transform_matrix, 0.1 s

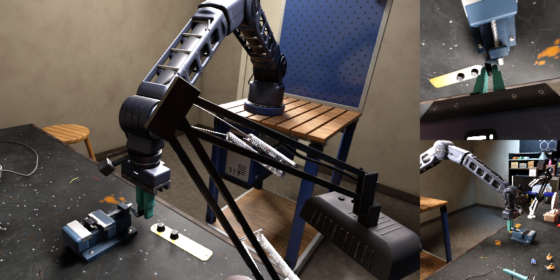R 1045 123 38, 0 0 -100, 0 -100 0, 12. Camera 1407 568 438, -74 -57 -36, -63 77 8
matrix: 1.000 0.000 -0.002 1.045 0.000 -1.000 -0.001 0.123 -0.002 0.001 -1.000 0.038; gripper: 0.012

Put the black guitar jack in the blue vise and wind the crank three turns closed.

matrix: 1.000 0.000 0.001 1.045 0.000 -1.000 -0.002 0.119 0.001 0.002 -1.000 0.068; gripper: 0.008
